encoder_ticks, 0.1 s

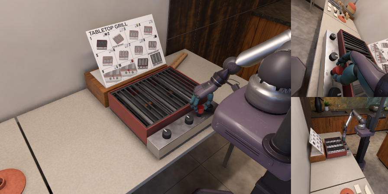R joints 86 80 51 127 -72 21 -49, 326 -47 127, -1 0 -100, 46 89 0, 30, tips 15 24 125, 24 68 126, 6 70 125, -10 40 66, -21 39 59. Torso joints 868. Base. Camera -126 641 833, 61 -48 -64, -62 -79 1
3029,2953,2628,3493,1234,2291,1492,30,15,24,125,24,68,126,6,70,125,-10,40,66,-21,39,59,868,0,0,2048

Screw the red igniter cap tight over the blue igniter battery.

3029,2953,2627,3493,1234,2291,1492,24,15,23,125,24,61,126,6,65,125,-10,40,66,-21,39,59,868,0,0,2048
